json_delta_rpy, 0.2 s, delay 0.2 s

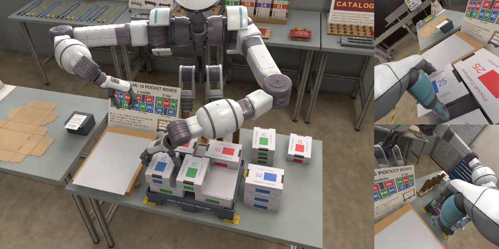R 474 -342 1087, 0 0 -100, -14 99 0, 31, tips 21 32 153, 30 83 155, 6 84 154. L 685 -161 923, -1 8 -100, 22 97 7, 119, tips 21 14 152, 30 -128 154, 6 -130 155. Base. Camera 1657 38 2035, -74 -6 -67, -4 100 -5

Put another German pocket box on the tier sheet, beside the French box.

{"left": {"position": {"x": 1.0, "y": 5.8, "z": 1.0}, "rotation": {"roll": 2.2, "pitch": -1.0, "yaw": -0.3}}}
